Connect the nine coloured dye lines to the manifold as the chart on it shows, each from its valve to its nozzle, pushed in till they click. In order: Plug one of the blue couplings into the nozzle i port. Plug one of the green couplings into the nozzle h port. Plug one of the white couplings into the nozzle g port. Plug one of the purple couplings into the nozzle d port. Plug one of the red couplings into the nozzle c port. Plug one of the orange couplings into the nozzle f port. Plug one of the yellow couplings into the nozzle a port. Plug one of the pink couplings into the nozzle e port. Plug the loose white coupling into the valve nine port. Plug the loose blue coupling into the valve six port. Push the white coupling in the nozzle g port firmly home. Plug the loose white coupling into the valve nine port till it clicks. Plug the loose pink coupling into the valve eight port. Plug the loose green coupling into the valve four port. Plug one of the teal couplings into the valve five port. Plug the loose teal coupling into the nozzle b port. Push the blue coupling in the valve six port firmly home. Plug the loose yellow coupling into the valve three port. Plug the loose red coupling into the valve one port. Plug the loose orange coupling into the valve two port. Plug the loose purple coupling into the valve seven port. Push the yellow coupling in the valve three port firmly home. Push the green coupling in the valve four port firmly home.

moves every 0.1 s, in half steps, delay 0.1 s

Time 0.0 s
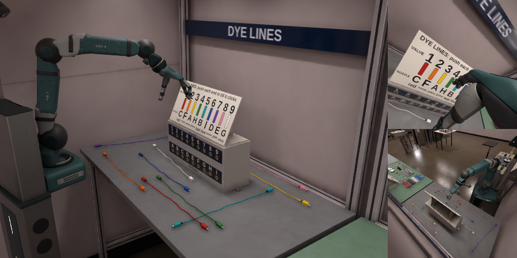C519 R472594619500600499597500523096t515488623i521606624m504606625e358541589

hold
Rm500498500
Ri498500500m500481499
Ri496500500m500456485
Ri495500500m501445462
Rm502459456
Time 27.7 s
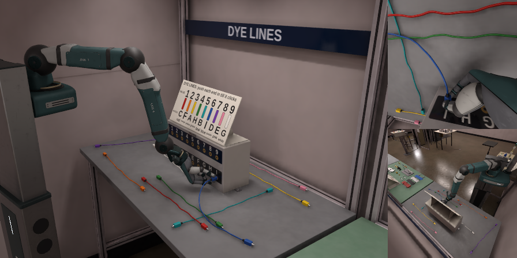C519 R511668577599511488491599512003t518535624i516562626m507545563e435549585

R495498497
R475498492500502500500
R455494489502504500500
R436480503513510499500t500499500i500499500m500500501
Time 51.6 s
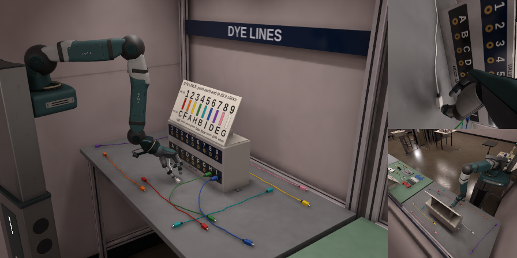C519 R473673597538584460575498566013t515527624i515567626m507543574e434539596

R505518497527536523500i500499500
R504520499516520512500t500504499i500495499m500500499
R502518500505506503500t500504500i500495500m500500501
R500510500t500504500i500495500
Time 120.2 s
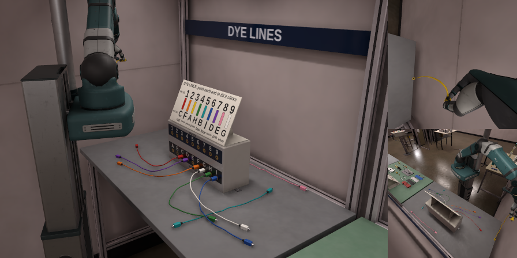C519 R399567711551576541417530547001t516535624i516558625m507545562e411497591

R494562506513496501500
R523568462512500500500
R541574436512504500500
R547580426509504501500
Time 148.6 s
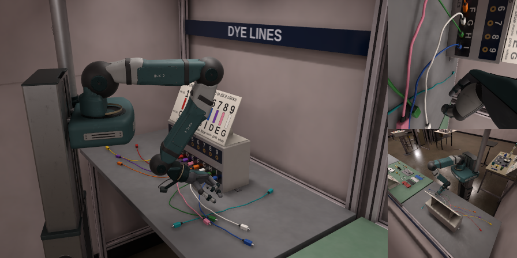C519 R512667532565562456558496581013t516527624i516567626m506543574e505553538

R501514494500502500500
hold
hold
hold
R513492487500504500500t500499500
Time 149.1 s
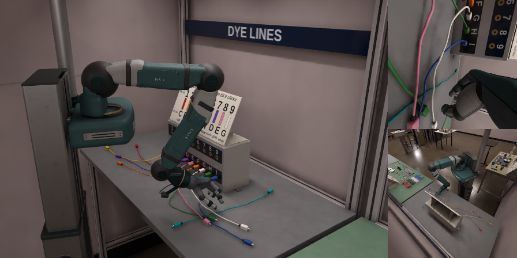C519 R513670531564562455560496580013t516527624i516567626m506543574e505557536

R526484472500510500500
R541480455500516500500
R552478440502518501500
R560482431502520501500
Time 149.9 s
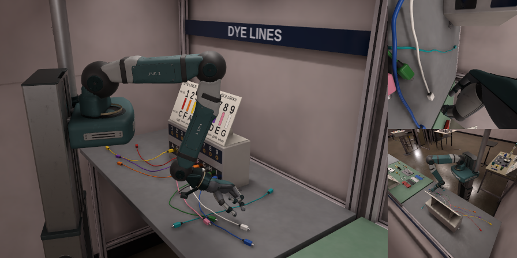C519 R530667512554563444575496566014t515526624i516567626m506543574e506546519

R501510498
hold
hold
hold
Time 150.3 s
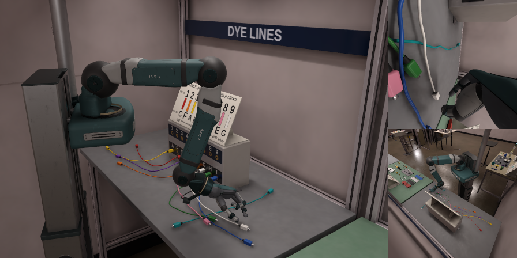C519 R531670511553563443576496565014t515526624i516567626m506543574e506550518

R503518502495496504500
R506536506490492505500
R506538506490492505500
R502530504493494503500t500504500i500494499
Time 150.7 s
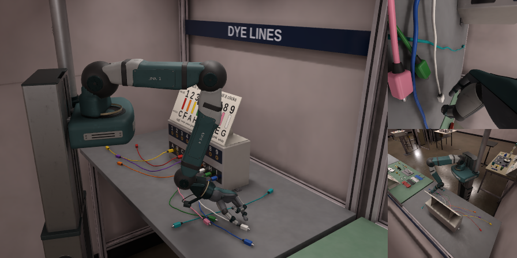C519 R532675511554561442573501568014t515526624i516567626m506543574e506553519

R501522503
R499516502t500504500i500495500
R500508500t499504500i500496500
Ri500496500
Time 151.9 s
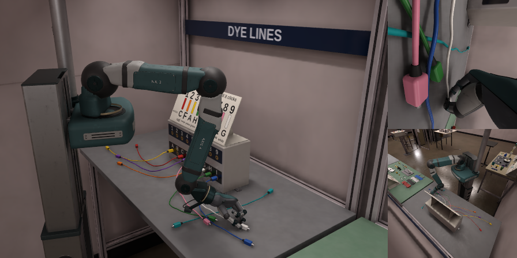C519 R533679511554560442572502569000t514535623i519558625m506544571e506558519

Rm500500497
Rm500500497
hold
R500484500t506525489m500500497
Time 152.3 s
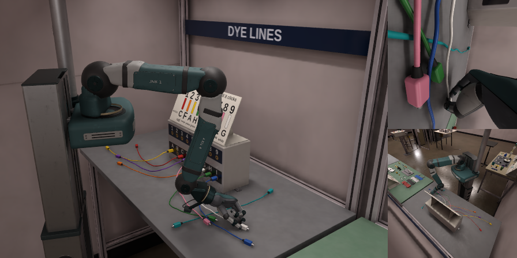C519 R532680512554561442572503569000t514535623i517558625m506544567e506557519

R500462504500498500500
R496442526495490501500
R488432556489478503500m500501498
R479434578480466506500
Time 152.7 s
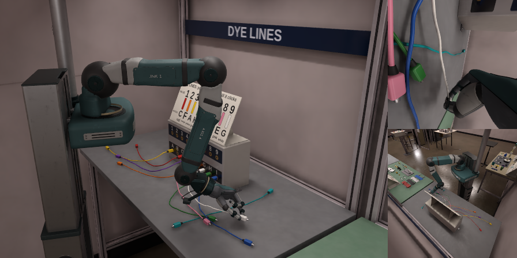C519 R531670516556560443568506573000t515535623i517558625m506544565e506550521

R471446590469454509500
R460454593464448509500
R450460591465446507500
R443468592465446507500
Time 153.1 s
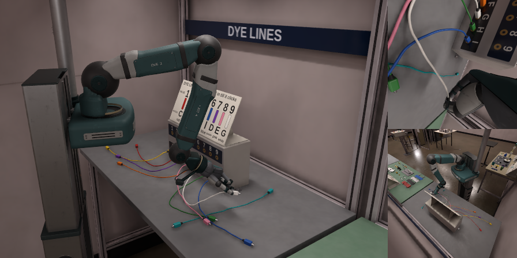C519 R524658535571552453538528588001t515535623i517558625m506545563e503536537

R439476589465444507500
R444492590465444507500
R456508593468444506500
R470508589468444502500
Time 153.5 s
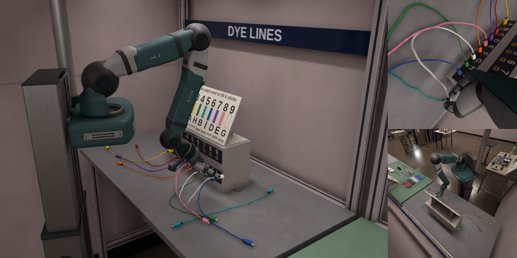C519 R513654555585546473499552585001t515535623i517558625m506545563e496528555

R480494579467446497500
R468466553474454493500
R443436524486466492500
R453446512495480492500
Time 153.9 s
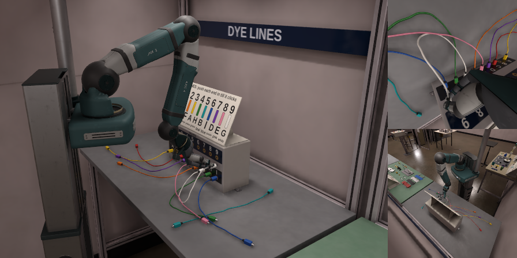C519 R506649570592540497472569566001t515535623i517558625m506545563e487522567

R487482513499490495500
R512506512
R517512506501502498500
R512508500
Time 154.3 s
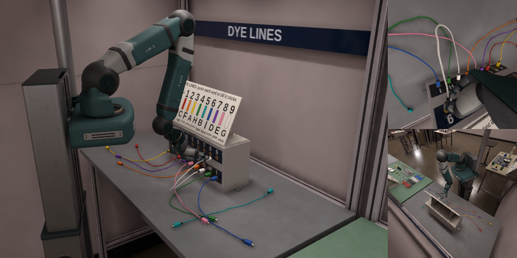C519 R504645573593537503470571563001t515535623i517558625m506545563e483517569

hold
R500500500
hold
hold
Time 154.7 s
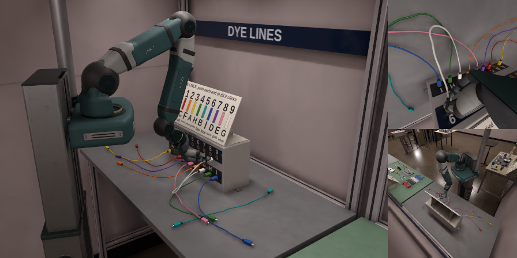C519 R505646573593536503471571564001t515535623i517558625m506545563e484519569

Rt506525489
hold
hold
hold
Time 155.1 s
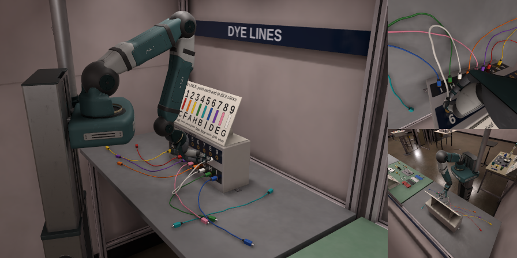C519 R505646573593536503471571564001t517535623i517558625m506545563e484519569

hold
R508498502496500502500
R515498507493498503500
R514498508
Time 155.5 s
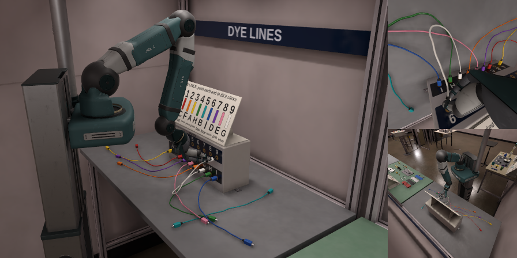C519 R506646573593537502469572563001t519535623i517558625m506545563e483518569

R510498506t501525489
R510498506
R510498506
R512498507
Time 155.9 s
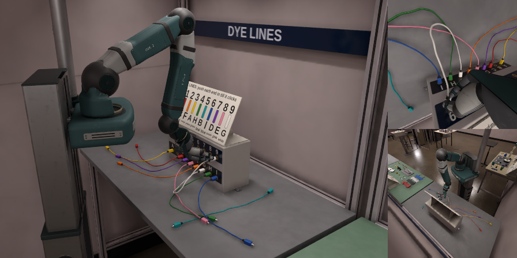C519 R508646575593538503469572562001t518535623i517558625m506545563e483516568

R515498509
hold
R514498508
Rt499524490
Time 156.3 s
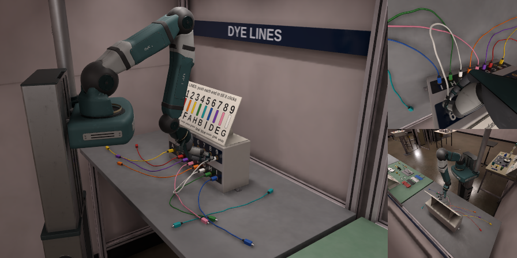C519 R508646575592538502468572561001t519536623i517558625m506545563e482515568

hold
hold
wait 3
R507500504
R500502500t498524490
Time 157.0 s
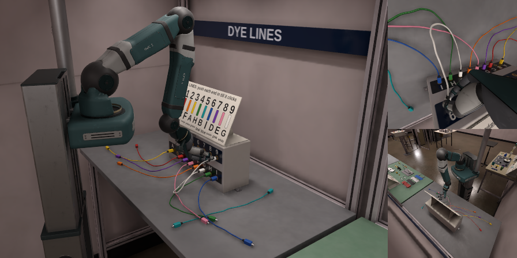C519 R508645575592538502468572561001t519536623i517558625m506545563e482515568

R497502498
R493500496
R490500494
R488500493
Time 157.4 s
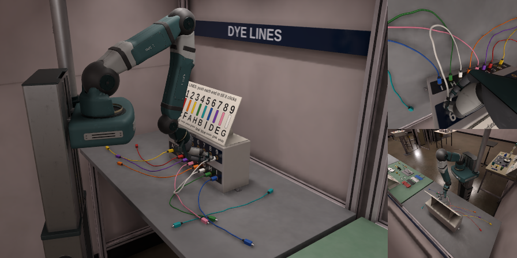C519 R507646574593538503469572562001t516535623i517558625m506545563e483516568

R490500494
R491500495
hold
hold
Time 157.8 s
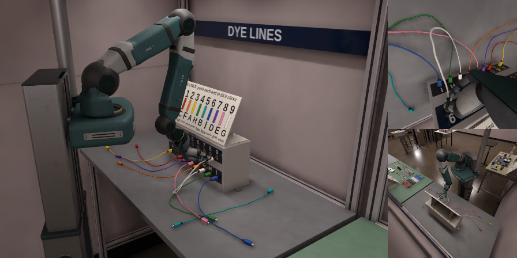C519 R505646573593538503469572562001t515535623i517558625m506545563e483517568

hold
hold
hold
R505502503501500498500
R510502506
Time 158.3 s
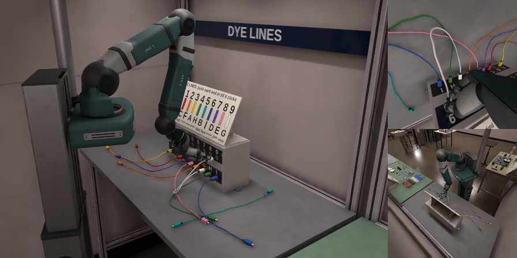C519 R505646573593538503469572562001t515535623i517558625m506545563e483517568

R512500507
R510500506
R510500506t504525490
R510498506
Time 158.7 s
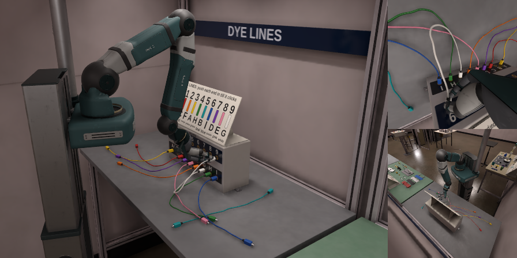C519 R507646574593537503469572562001t515535623i517558625m506545563e483517568

R512496507
R514498508
hold
R511498504
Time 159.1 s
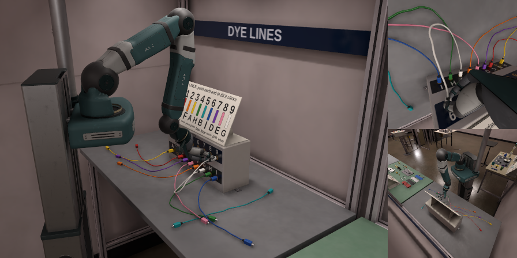C519 R508646575593537503469572562001t516535623i517558625m506545563e483516568

hold
hold
hold
R512498507501500498500t504528487i505471485
R515498509t504530486i505469484
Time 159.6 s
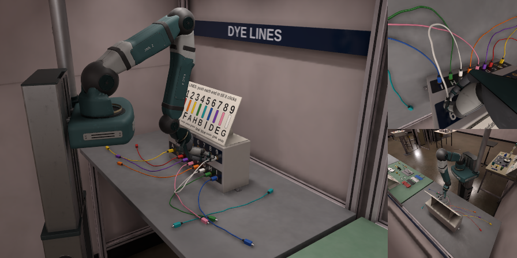C519 R509646575593537503469572562001t516535623i517558625m506545563e483516568

R520498510i505469483
R522496511t504530485i506469483
R523496512
R525496513
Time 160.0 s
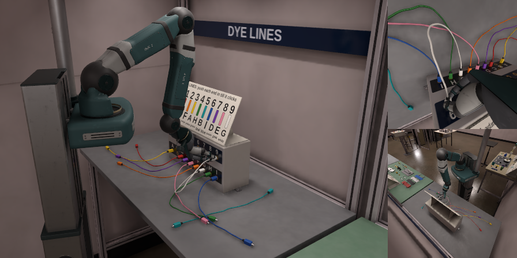C519 R509645575593538502469572561001t516535623i517558625m506545563e483515568

hold
R518496509
hold
hold
R513498506t501516494i502483493
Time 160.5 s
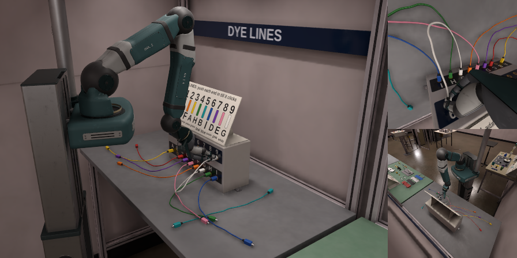C519 R510645576593538502469572561001t516536623i516558625m506545563e482515567

R508500502t499500500i500499500
R504500500t500498500i500502500
R501500498t500497500i500503500
R499500497
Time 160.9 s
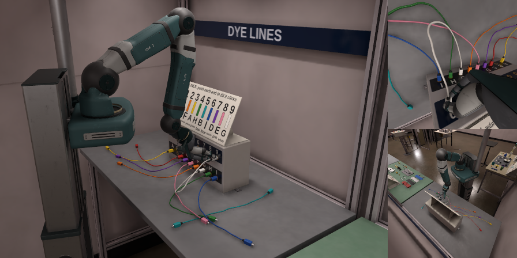C519 R510646576593537503469572562004t516534623i516561625m506545563e483516568

R493500496
R477496491500498500500
R467496485
R486516477502504501500t500498500i500501500m500500502
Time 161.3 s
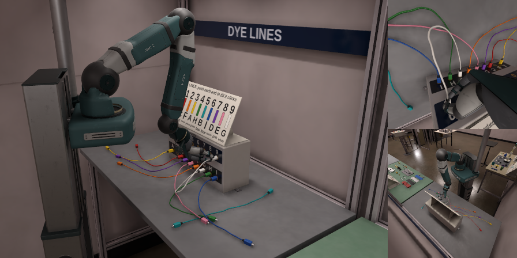C519 R507645574593537503469572562006t516532623i516562625m506545563e483516568

R514540469504514500500t500495501i500505500m500499507
R543548456513530501500t500495501m500500505
R556542438521542501500t500496501m500500503
R545512417526550499500i499501501m500498505
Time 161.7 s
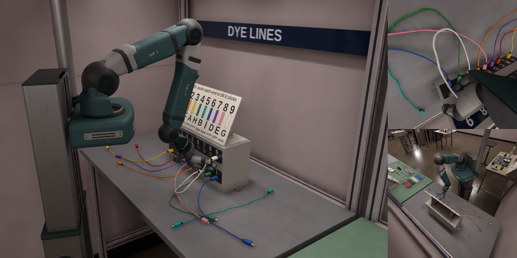C519 R511653566592538491479567571012t515528624i516566625m506544568e489524566

R532482405529554499500m500498506
R532474400530554497500m500500507
R538484399530556497500
R542500399530556497500m499502503
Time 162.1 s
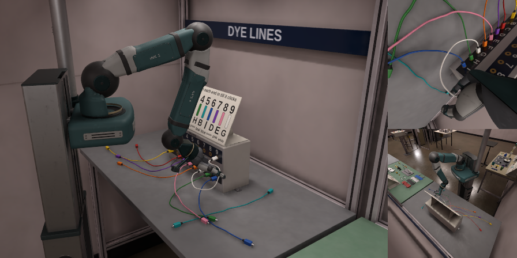C519 R519651545583542464513550586013t515527624i515567626m507543575e497527550

R543512397531554495500
R540520395532554494500i500500499
R536526393533554492500m500500499
R527528393534554490500m500500498
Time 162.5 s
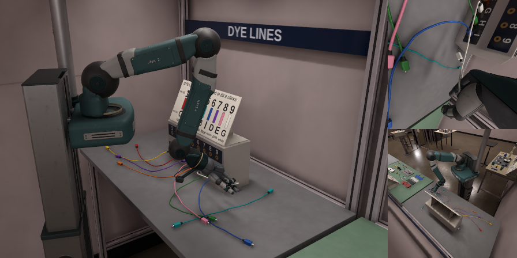C519 R527654522565551444550528582015t515526624i515567625m506545577e502530531

R521528391531552488500
R519532390523544488500m500499498
R514540399517536491500
R508550432509524496500
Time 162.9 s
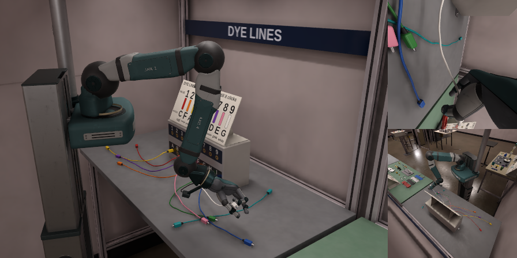C519 R531662498547559435578507562014t515526624i515567625m506544575e504538512

R504552465503510499500
R502532485
hold
hold
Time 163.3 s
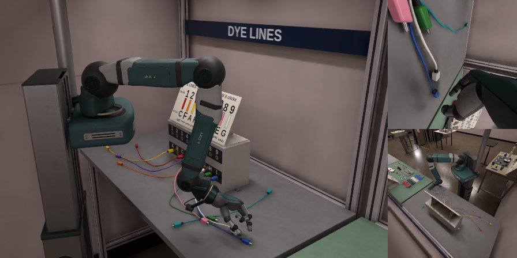C519 R532670491543560433583504556014t515526624i515567625m506544574e504547504

R499500502
R499502502500500500500
hold
hold
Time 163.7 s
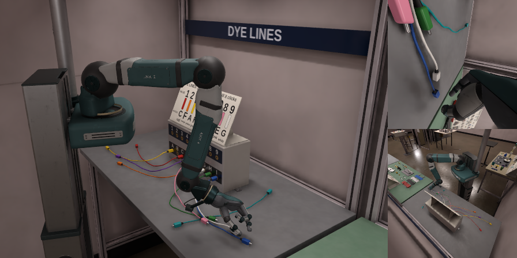C519 R532670491543560433583504556014t515526624i515567625m506544574e504547504

R500498500
R500502500
R500518504499498502500
R500534507
R499534506499498502500
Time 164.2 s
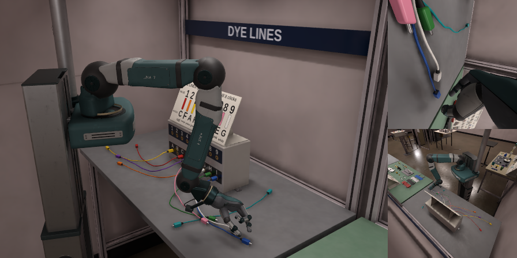C519 R532672491543560433582505557014t515526624i515567625m506544574e504549505

R500530504t500504500i500497500
R498524503
R499516502t500504500i500497500
Rt500504500i500497500
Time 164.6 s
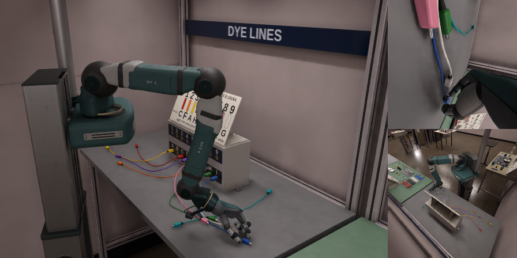C519 R531679492543560433582505557010t515529624i515565625m506544574e504555505

R502502501t500504500i500497500
Rt500504500i500497500
Rt499504500i500496500
Rt499504500
